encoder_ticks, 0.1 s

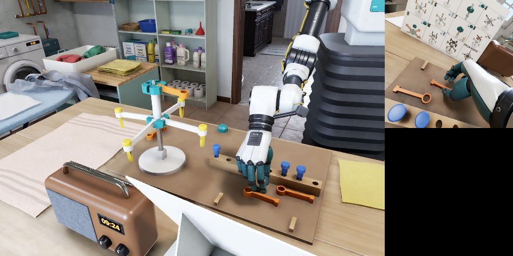R joints 36 14 57 15 -51 15, 646 -360 59, 14 19 -97, 94 -33 8, 21, tips 15 28 125, 24 65 125, 6 65 125, -10 40 66, -21 39 60. Torso joints 463. Base. Camera 1239 -383 553, -84 -22 -49, -24 97 -4
2453,2212,2701,2215,1472,2213,21,15,28,125,24,65,125,6,65,125,-10,40,66,-21,39,60,463,0,0,2048

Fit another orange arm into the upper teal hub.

2471,2201,2621,2210,1533,2204,21,15,29,125,24,65,125,6,65,125,-10,40,66,-21,39,60,463,0,0,2048
